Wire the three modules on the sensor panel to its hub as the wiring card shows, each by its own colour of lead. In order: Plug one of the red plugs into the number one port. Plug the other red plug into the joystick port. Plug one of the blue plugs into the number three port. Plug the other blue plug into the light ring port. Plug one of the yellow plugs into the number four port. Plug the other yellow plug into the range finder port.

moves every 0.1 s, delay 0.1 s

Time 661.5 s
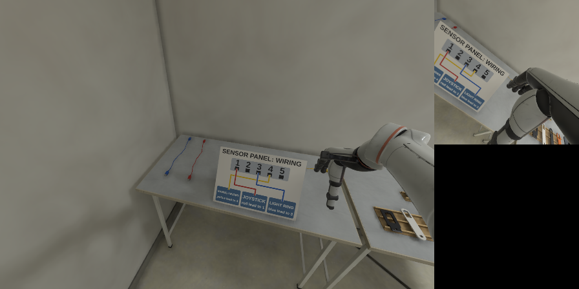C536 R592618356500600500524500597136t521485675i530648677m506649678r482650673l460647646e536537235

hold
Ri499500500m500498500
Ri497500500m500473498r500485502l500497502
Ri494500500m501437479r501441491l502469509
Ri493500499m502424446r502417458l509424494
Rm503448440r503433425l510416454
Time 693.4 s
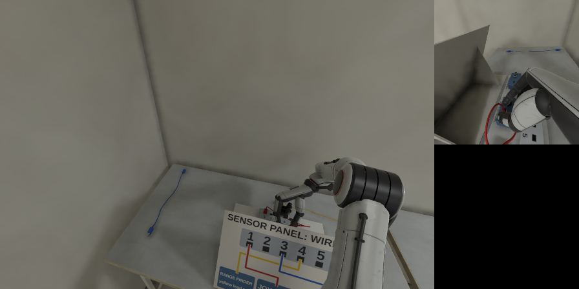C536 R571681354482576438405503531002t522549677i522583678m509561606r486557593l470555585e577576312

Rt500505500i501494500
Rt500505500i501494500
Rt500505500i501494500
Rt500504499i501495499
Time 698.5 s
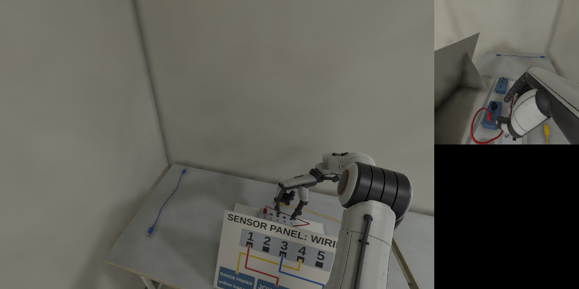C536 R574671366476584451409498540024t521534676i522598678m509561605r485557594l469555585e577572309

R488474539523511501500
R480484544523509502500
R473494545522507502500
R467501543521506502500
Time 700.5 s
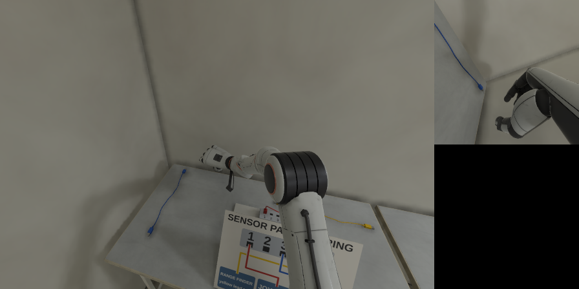C536 R485670441486574566411462525026t521534676i522599678m509562606r486557594l470555585e535567314

R440510514513501488500
R443511513512502487500
R447514511510502486500
R455516508508502485500
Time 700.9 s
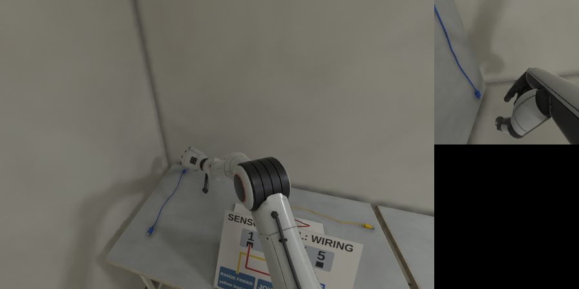C536 R461674448501563577406474522026t521534676i522599678m509562606r486557594l470555585e520575316

R463517506505501486500
R474517503503501488500
R485515501502501490500
R491513499500500493500
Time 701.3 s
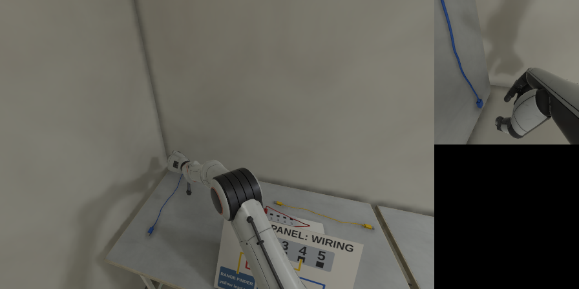C536 R447681452516556581403493524026t521534676i522599678m509562606r486557594l470555585e508585318

R496508498500499496500
R498503498
hold
hold
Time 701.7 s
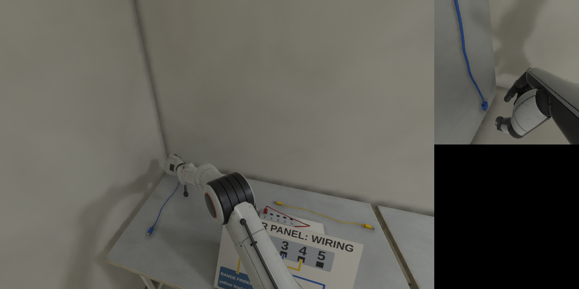C536 R445685452520555581403500524026t521534676i522599678m509562606r486557594l470555585e506589318

hold
hold
hold
R502498499
hold
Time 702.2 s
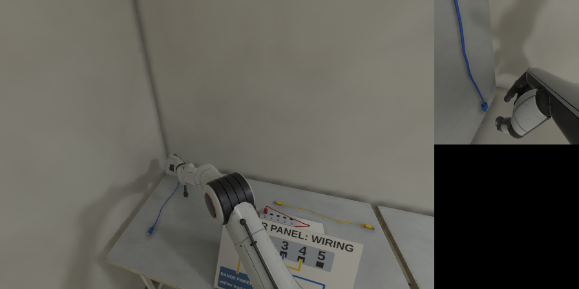C536 R445685452520555581403500523026t521534676i522599678m509562606r486557594l470555585e506589318

hold
hold
R500507502500501499500t500505500i500496500
R499516505501501499500
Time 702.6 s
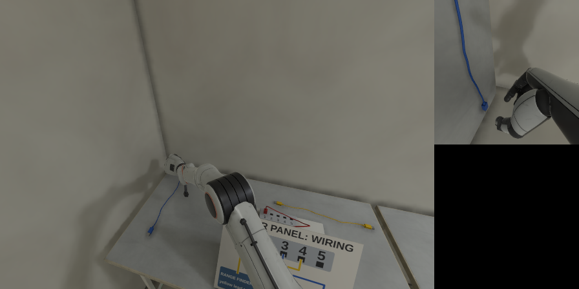C536 R445685453520555581403500524025t521534676i522599678m509562606r486557594l470555585e506589318

R499521505t500505500i500495500
R501519504t500504500i500495500
R502516503t500503500
R502515502t500504500i500495500
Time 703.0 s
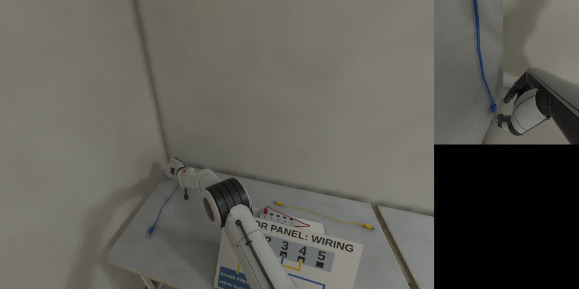C536 R445694455521555581403501525016t522540676i522593678m508562606r486557594l470555585e504596321

R501511500t500504500i500495500
R500508499t500504500i500495500
R500504499t500504500i500495500
R500503499t500504500i500495500
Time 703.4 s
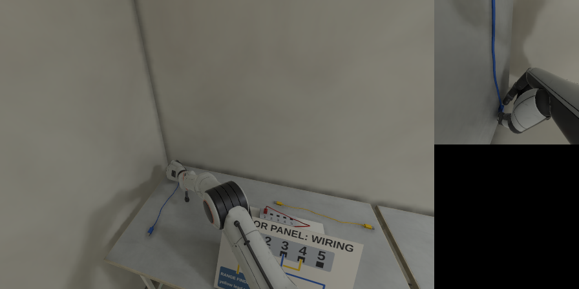C536 R445699456521554581403501524008t522546677i522587678m508562606r486557594l470555585e504601322

R499501499t499504500i500494500
R498501499t499504500i500494500
Rt500501500i501493500
Rt501505498i501495498m500500499r500501499l501500499
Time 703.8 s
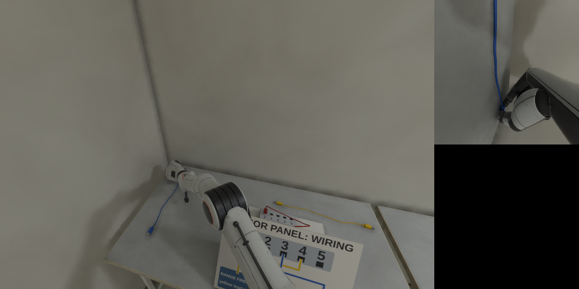C536 R444699456521554582403500524003t521547677i522581679m508562606r486557594l470555585e503602322

Rt502512496i502491496m501499495r500500496l501501497
Rt502517495i503486494r500500496l501501496
R501500498t501515496m500500495r500500496l501501496
Ri502485495m500500495r500500496l501501496
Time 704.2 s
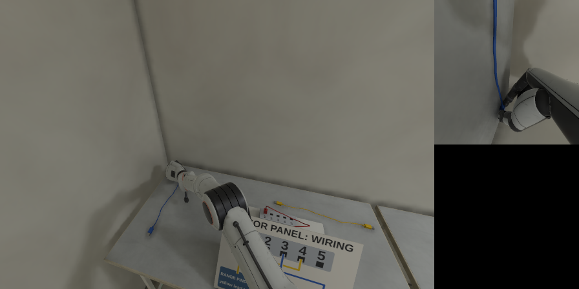C536 R444699456521554582403500524000t522550676i523582678m509561601r486557590l470556581e503602322

R505495497r500500496
R510490495499501500500m500500496r499501496l500501497
R518486494499501501500t502511497i502487496m500500496r499501496l500500497
R525487491499501503500t502510497i502489496m500500496r500501496l500501497
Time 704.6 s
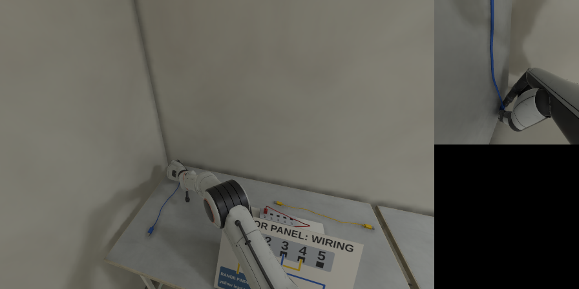C536 R446697455521554581403500525001t521550676i523582678m509562596r486557585l470558577e504599322

R533488490498499506500t501509498i501490497m500500496r500501496l500501497
R538490488497498510500t501510497i502489496m500500496
R544491486494497512500t501512496i502488496m500501497r499502498l500501498
R548492484492496513500t501514496i502486496m500501497
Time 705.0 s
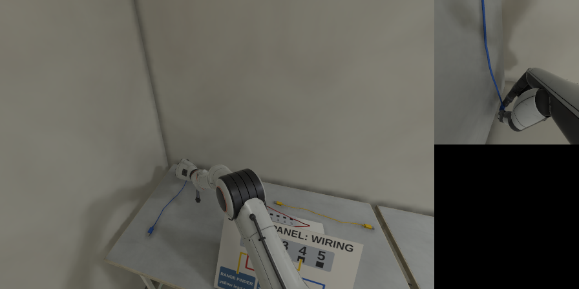C536 R460693450513559580403490523001t522549676i523581678m509562591r486558581l469559573e512588321

R553492483490496513500i502486495m500501498r499502499
R557494480487496513500t502514496m500501499r500502499
R560493479485496513500
R561493478484496512500
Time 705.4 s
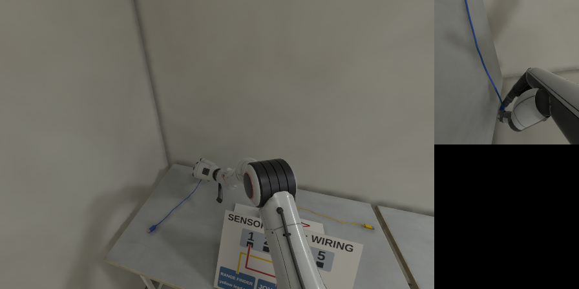C536 R482691442496571571405475520002t522549676i523581678m509564589r486561580l469559572e528578320

R560494477483497511500
R559493477482497509500
R557493476482497507500
R557492475482498505500
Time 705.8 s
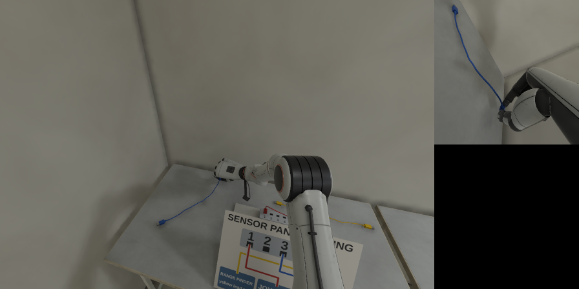C536 R506688431481583552409465522002t522549676i523581678m509564589r486561580l469559572e545574319

R557491473481498504500
R556490473481498503500
R554490471480498501500
R551488469480498500500
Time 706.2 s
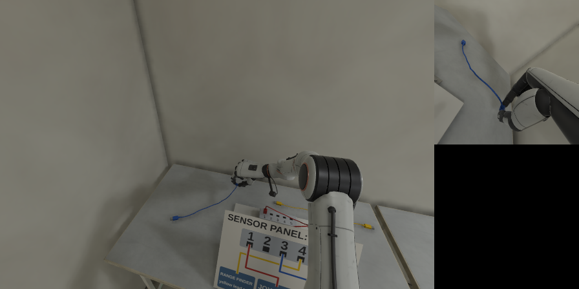C536 R529686418474592528410466528002t522549676i523581678m509564589r486561580l469559572e558572316

R550487467479498498500
R548488466479498497500
R548488464479499497500
R545488463478499497500
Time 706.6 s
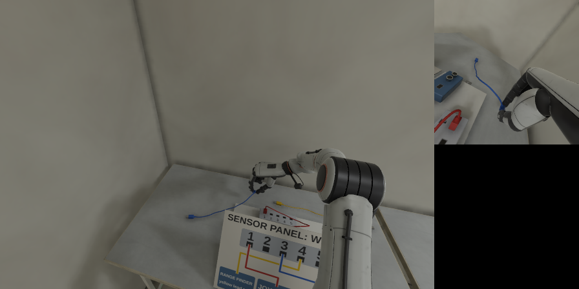C536 R550681402476597500409477535002t522549676i523581678m509564589r486561580l469559572e566572313

R543489460476498497500
R538493460476496497500
R529500465477495498500
R519505473480493499500
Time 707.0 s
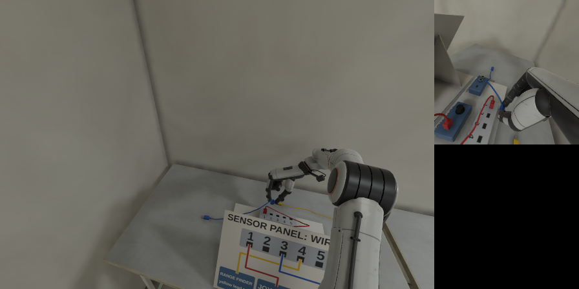C536 R568677382480591464407493536002t522549676i523581678m509564589r486561580l469559572e574577314

R509508483485493499500
R503507491490494498500
hold
R499501498498499500500t501510497i501491497
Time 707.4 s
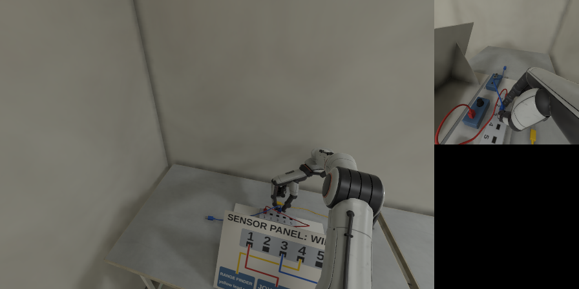C536 R571680376484585449404500530002t522549676i523581678m509564589r486561580l469559572e575584318

Rt501506498i501495498
hold
Rm500500501l500500501
hold
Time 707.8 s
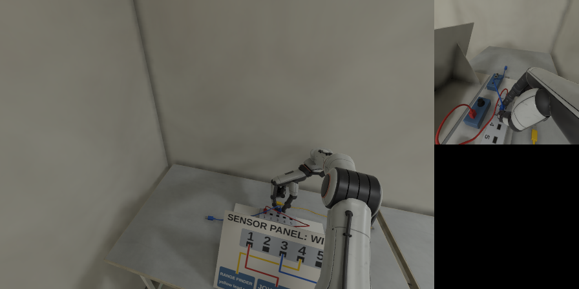C536 R571680376484584449404500530003t522549676i523582678m509564589r486561580l469559572e575585318

R499499500
R498499500
hold
hold
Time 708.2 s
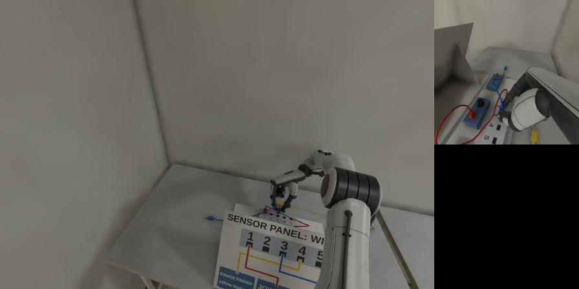C536 R570680376484584449404500529003t522549676i523582678m510564590r486561580l468559573e575585318

hold
R501502498499500501500
R502506498498500502500
R502507499498500501500
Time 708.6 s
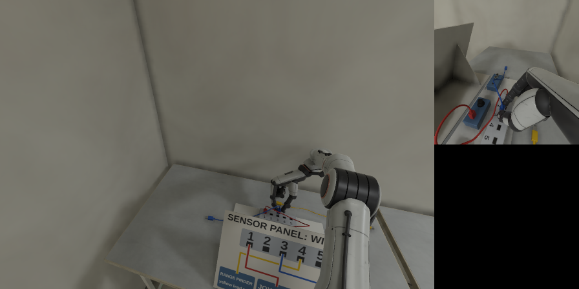C536 R571681376483583448404499530003t522549676i523582678m510564590r486561580l468559573e576587319

R501506499
R499504499
R499504499
R500504499
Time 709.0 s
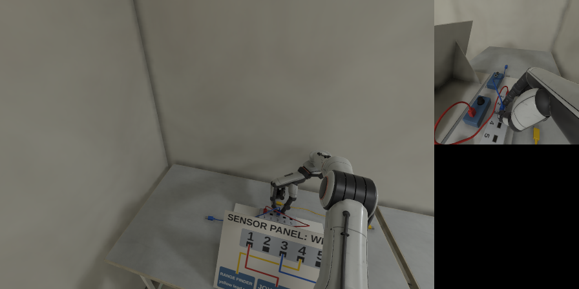C536 R571684376483583447404499529003t522549676i523582678m510564590r486561580l468559573e576589320

R501504499
R500505498
R500505498t501508498i501492498l501500500
Rt500509498i501490498
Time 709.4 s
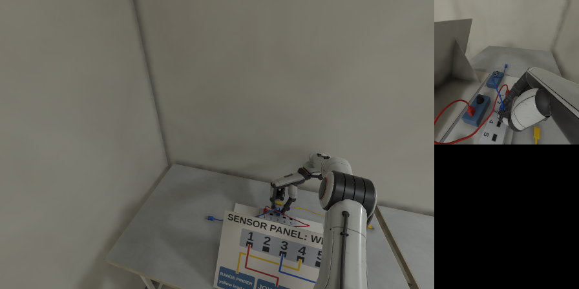C536 R571685376483583447404499529002t523549676i523582678m510564590r486561580l468559573e577589320

Rt500510497i501489497m500500499
Rt500512497i502487496
Rt501513496i503486495
Rt501511497i502489497
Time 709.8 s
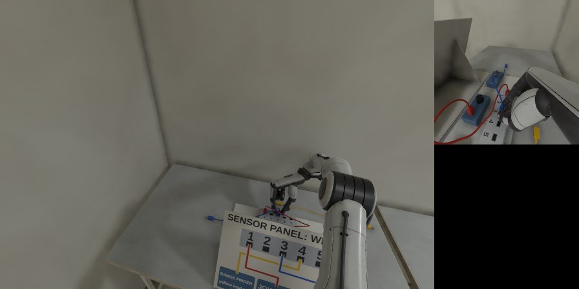C536 R571685376483583447404499529002t523550676i523581678m510564589r486561580l469559573e577590320

Rt500504499i500497499
Rt500499500i499501500
Ri499501500
Rt500498500i500502500
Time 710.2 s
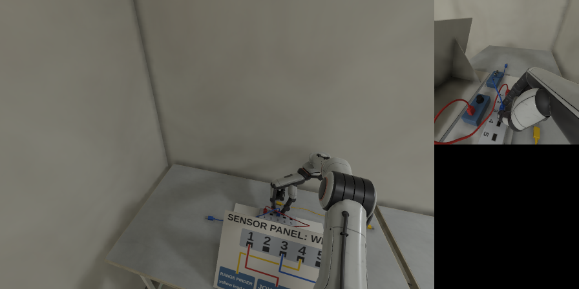C536 R571686376483583447404499529004t523549676i522583679m510564589r486561580l469559573e577590320

hold
Rt500499500i500501500
hold
Rt500501500
hold
R499498499
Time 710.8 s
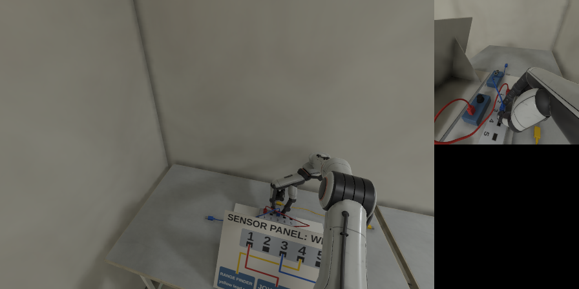C536 R571686376483583447404499529005t523548676i522585679m510564589r486561580l469559573e577590320

R499493499i500502500m500500503r500499502l500499502
R500489499
R500489498r500499502l500499502
R500491497t499499500i499500500m500497505r500498506l501500502
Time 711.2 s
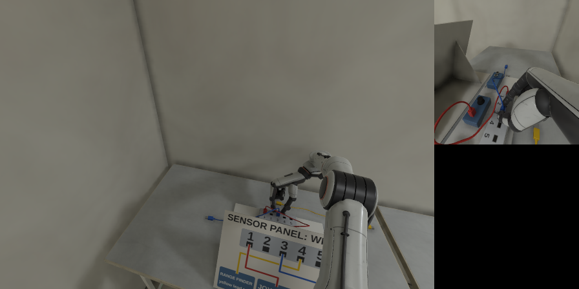C536 R571683376483583447404499529006t523548676i523587679m510564592r486560582l468558574e576588320

R500494497m499499505r500498506l502497505
Rm499497507r500500505
Rm500497506r500501505l500499503
Rm500498505r500500503l500500502
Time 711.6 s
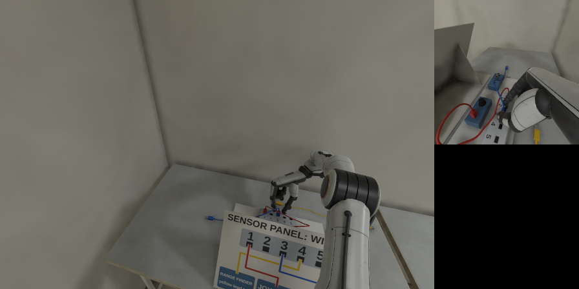C536 R571681375483583447404499529005t522547676i522587679m509561598r486559588l470555579e576586319

Rt500502500i501495499m500502506r500498505l500500505
Rt500504500i501493499
Ri501494500l501500503
Rt499504500i500496500
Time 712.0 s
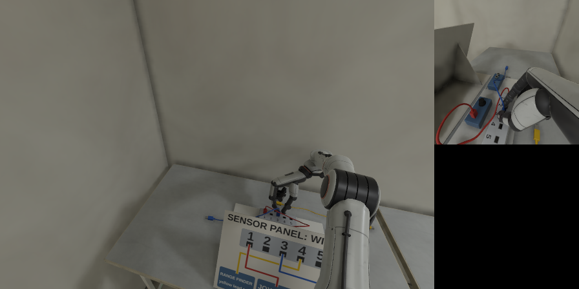C536 R571681375483583447404499529000t522550676i523581678m509562605r486557594l469555584e576586319

Rt499503500i500496500
Rt500503500i501495500
Rt500504500i501495500
Rt500503499i500496499
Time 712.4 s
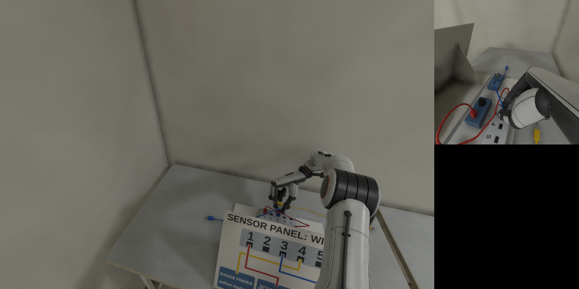C536 R571681375483583447404499529000t521553677i523577679m509562605r486557594l470555585e576587319

Rt500510497i501490496m500500497r500501497l500500497
Rt501516495i502485494m500499495r500500496l501500496
Rt502517495i503484494r500500496
Rm500500495r500500496l501501496
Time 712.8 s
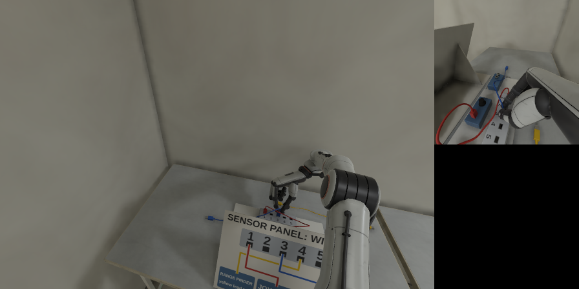C536 R571681375483583447404499529000t521554676i523576678m509561602r486557591l470556581e576587319

Rm500500495r500500496
R500502499m500500496r500500496l501501497
R500505499t501515495m500500496r499501496l500501497
R500507499m500500496r499501496l500501497
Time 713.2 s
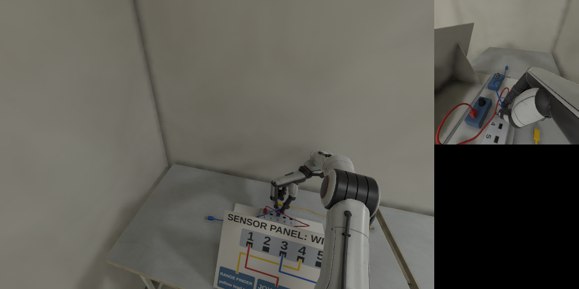C536 R571682376483583447404499529000t522555676i524576678m509561596r486557586l470557577e576587319

R500509499m500500496r500501496l500501497
R500511499m500501496r500501497l500501497
R500510498
R501509498m500502498r499502498l500501499
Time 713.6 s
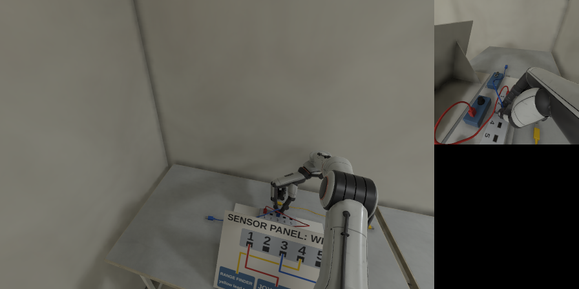C536 R571683376483583447404499530000t523555676i524576678m509562591r486558581l469558573e577588320

R501508497
R500503497
R499498496r500502499
R499497497
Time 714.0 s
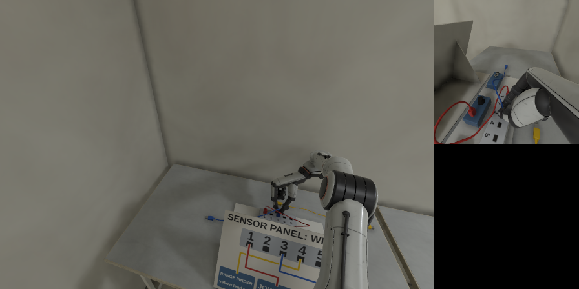C536 R571683376483583447404499530000t523555676i524577678m509564589r486560580l469559573e577589320

R500497498
hold
hold
hold
hold
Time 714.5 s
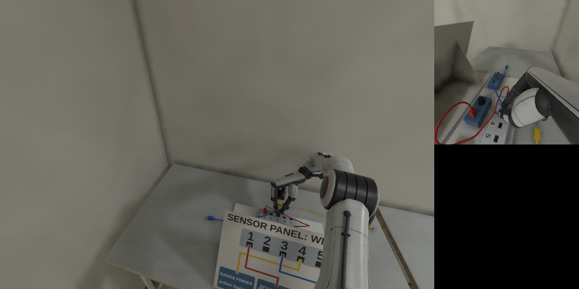C536 R571683375483583447404499529000t522555676i523577678m509564589r486561580l469559573e576587319

R501497498
hold
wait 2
R500498499t501513496i502486495m500500501r500500501
R500499499t500504498i500495497m500497505r500498506l501498505
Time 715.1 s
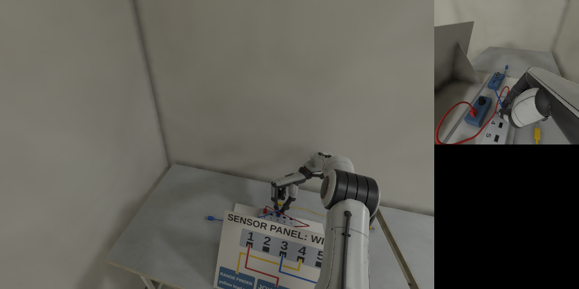C536 R571683375483583447404499529000t522555676i523577678m509564589r486561580l469559573e576587319

R500499500t499495500i499505499m500500508r500496512l501497510
R501497503t500492500i499509500m500499509r500498507l501498506
R504491512t500492500i499509500l500499502
R506487519t500495500m499500503r500500503l500500502
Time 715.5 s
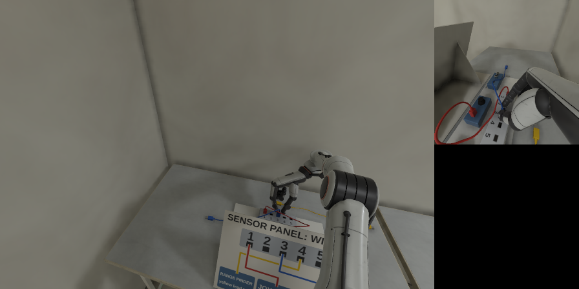C536 R572682377483583447404499529002t521549676i522583678m509562599r486558589l470556581e576588320

R504491513t500499500i500502500m499500503r500499504
R501497504m500500503r500500503
Rm500500503r500500502l501500502
Rm500500503
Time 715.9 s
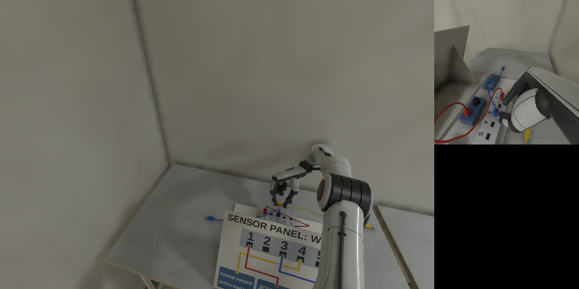C536 R573679381483583447404499529007t522547676i522587678m509562604r486557594l470556584e577593322

R500499499l501499501
hold
hold
R500500500
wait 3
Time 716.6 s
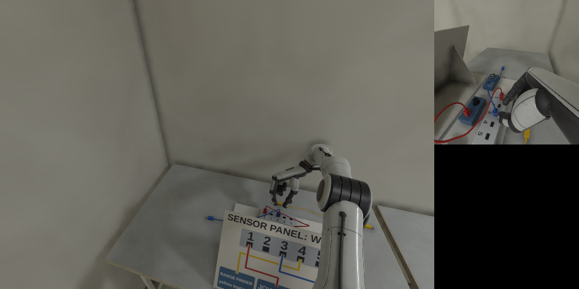C536 R573679382483583447404499529007t522547676i522587678m509562605r486557594l470555584e577593322

R499491498504498502500t500493500i499506500
R498482498508496503500t500487500i499512500
R494477498513493504500
R487478498516490506500
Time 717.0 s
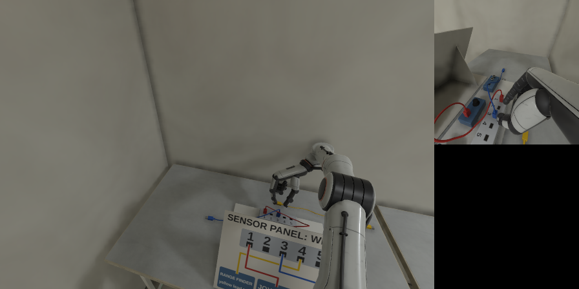C536 R573676382482585451404495526016t521540676i522593678m509562606r486557594l470555584e576589320

R478482497517487508500
R470489497517485509500
R463496496517482509500
R458501496517481509500
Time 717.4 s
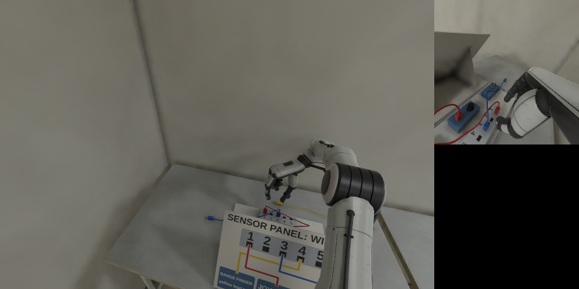C536 R564669382481594471402481505025t521534676i522599678m509562606r486557594l470555584e572578316

R457504494516481509500
R455506494515481510500
R453506493515480510500
R454506493515480509500
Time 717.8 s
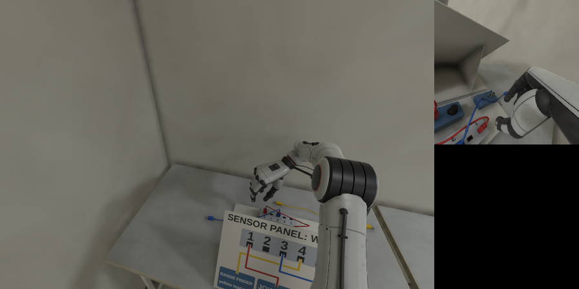C536 R542671381473596490410471466025t521534676i522599678m509562606r486557594l470555584e561572315

R455506492515480509500
R457506492515481510500
R458506492515481510500
R461506492515481510500
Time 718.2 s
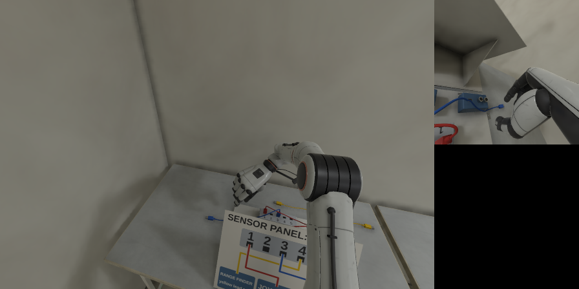C536 R522674379462592503429473435025t521534676i522599678m509562606r486557594l470555584e553569315

R464508493515481511500
R468509493515481511500
R472511494516482512500
R476513494516483512500
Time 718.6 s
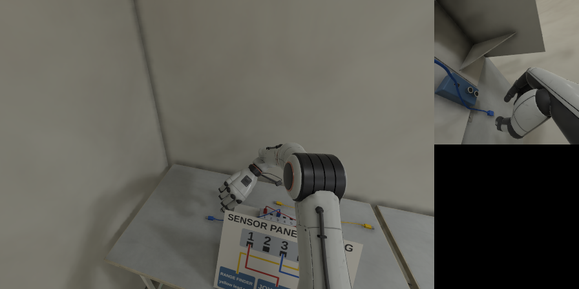C536 R506677377446583510456482412025t521534676i522599678m509562606r486557594l470555584e546570316

R483515495514485511500
R489515496513487510500
R495512498510491508500
R499509498508494506500
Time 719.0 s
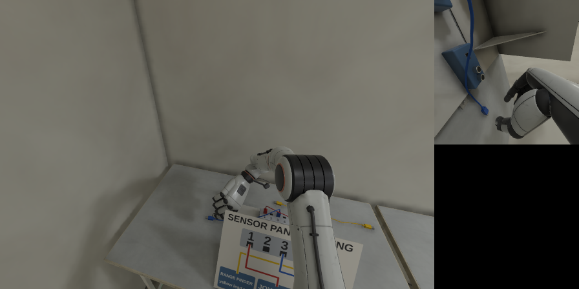C536 R499683376432572513476495403025t521534676i522599678m509562606r486557594l470555584e545572318

R501505499504497504500
R501501499501499501500
hold
hold
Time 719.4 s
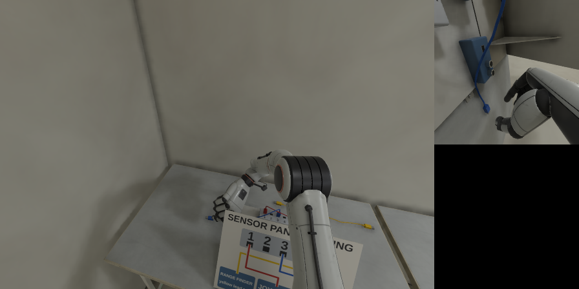C536 R498685376427567514482500402025t521534676i522599678m509562606r486557594l470555584e545574319

R497507498t500505500i500496500
R494516498500499499500
R493520499i500496500
R495519500t500503500i500495500
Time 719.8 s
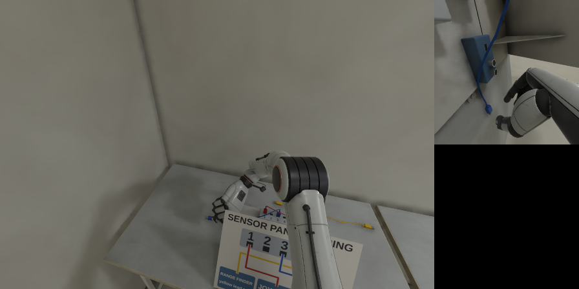C536 R496689376427568513483500402020t522537676i522596678m509562605r486557594l470555584e544576321

R497517500t500503500
R498514500t500503500i500495500
R499511499t500503500i500495500
R500508499t500503500i500495500
